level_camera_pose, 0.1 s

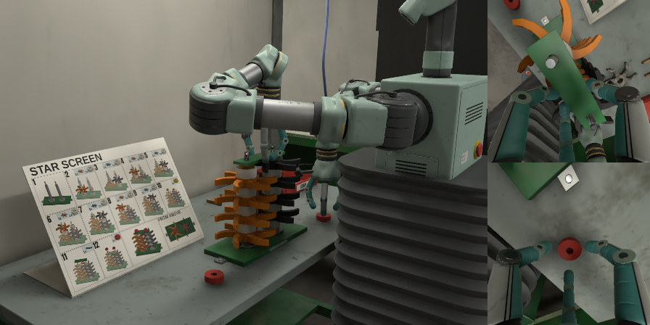R 246 506 1461, 0 100 0, 20 0 98, 60, tips 0 -38 147, 32 19 147, -33 19 147. L 55 311 1291, -4 100 2, -79 -5 61, 38, tips 0 38 147, 14 -16 142, -14 -16 142. Base. Camera 1331, 0 25 97, 100 -1 0
R561627615500600500520500598060t500500500i500500500m500500500 L514578573496600502421495561038t500500500i500500500m500500500 B500500500

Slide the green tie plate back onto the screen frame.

R562630615500600500520500598060 L514578573496600502421495561045t500502499i516494504m484494504
